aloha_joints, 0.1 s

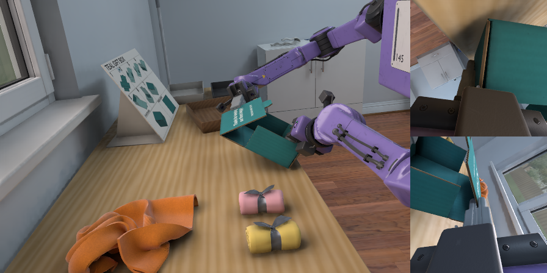R joints 39 70 120 99 5 -60 -162, 499 -182 901, 21 98 -5, 34 -2 94, 2. L joints 49 41 94 126 18 36 -22, 369 -88 824, 30 -83 -48, 81 -4 58, 15. Torso joints 684. Base. Camera 535 733 1172, 6 -93 -35, -99 -3 -11
[0.861, 0.718, 1.638, 2.206, 0.311, 0.625, -0.384, 0.16, 0.673, 1.216, 2.102, 1.735, 0.093, -1.038, -2.823, 0.02, 0.684, 0.000, 0.000, 0.000]

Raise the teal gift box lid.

[0.859, 0.720, 1.638, 2.207, 0.306, 0.622, -0.385, 0.00, 0.703, 1.240, 2.085, 1.763, 0.085, -1.025, -2.728, 0.00, 0.684, 0.000, 0.000, 0.000]
